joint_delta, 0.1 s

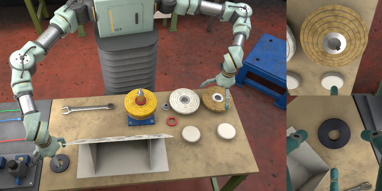R joints 89 44 -112 59 -103 84 -33, 589 -416 882, 0 0 -100, -92 -38 0, 106, tips 0 -61 147, 53 30 147, -53 30 147. L joints 67 74 -79 108 -129 97 120, 410 431 891, 0 0 -100, -43 90 0, 142, tips 0 98 136, 85 -49 136, -85 -49 137. Torso joints 399. Base. Camera 1101 -131 1936, -58 13 -80, 21 98 0

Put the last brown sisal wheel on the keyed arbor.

R500500500500500500500501t500500500i500500500m500500500 L448484496476496435524500t500500500i500500500m500500500
